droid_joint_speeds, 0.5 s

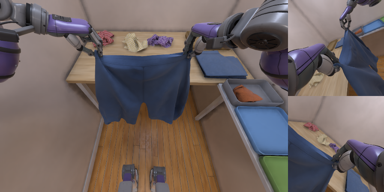R joints 80 57 -41 137 47 -85 52, 479 -162 1083, 25 5 -97, 95 19 26, 0, tips 16 41 123, 24 53 125, 5 51 124, -10 43 56. L joints 67 51 -17 112 92 -80 -21, 481 172 1082, 12 -23 -97, -45 86 -26, 0, tips 17 -44 122, 24 -57 125, 6 -54 124, -10 -43 56. Torso joints 443. Base. Head 0 57. Camera 152 0 1313, 54 0 -84, 0 -100 0

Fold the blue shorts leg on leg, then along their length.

[0.00, 0.00, 0.00, 0.00, 0.00, 0.00, 0.00, 1.00, 0.000, 0.000, 0.000, 0.000, 0.000, 0.000, 0.000, 0.000, 0.000, 0.000, 0.000, 0.000, 0.00, 0.00, 0.00, 0.00, 0.00, 0.00, 0.00, 1.00, 0.000, 0.000, 0.000, 0.000, 0.000, 0.000, 0.000, 0.000, 0.000, 0.000, 0.000, 0.000, 0.000, 0.001, 0.000, 0.000, 0.00, 0.00]
